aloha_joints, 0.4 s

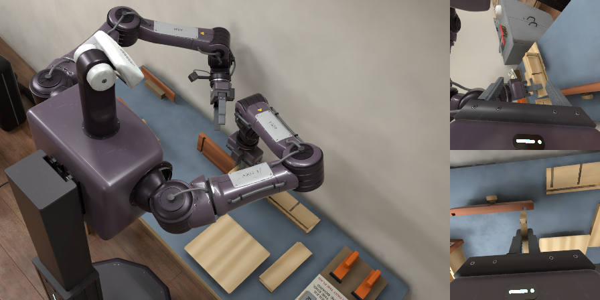R joints 106 32 -116 104 -70 9 -18, 468 -131 158, 0 0 -100, -2 -100 0, 11. L joints 95 20 -103 67 -70 68 103, 468 -19 273, -59 -63 -50, 33 37 -87, 89. Torso joints 818. Base. Camera -322 -585 1367, 52 35 -78, 68 -72 13
[1.661, 0.341, -1.796, 1.173, -1.229, 1.194, 1.797, 0.81, 1.856, 0.554, -2.023, 1.811, -1.222, 0.158, -0.321, 0.10, 0.818, 0.000, 0.000, 0.000]

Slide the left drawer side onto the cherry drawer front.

[1.655, 0.347, -1.786, 1.182, -1.229, 1.184, 1.803, 0.81, 1.856, 0.555, -2.022, 1.809, -1.223, 0.161, -0.322, 0.00, 0.818, 0.000, 0.000, 0.000]
